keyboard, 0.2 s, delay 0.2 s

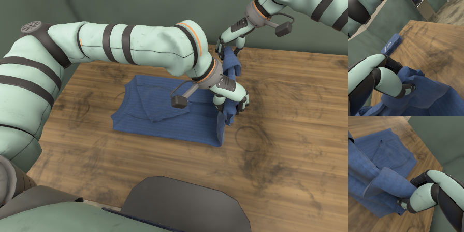R 158 341 389, 14 99 -2, -97 15 17, 5, tips 14 33 103, 17 50 104, 4 51 104. L 122 339 196, 14 99 -2, -97 15 17, 10, tips 13 -31 103, 17 -52 105, 3 -55 104. Base. Head 14 52. Camera 511, -4 88 48, 100 4 0

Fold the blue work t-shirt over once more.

R> a11 r8 w2 x5 L> a12 r8 w2 l1 x10
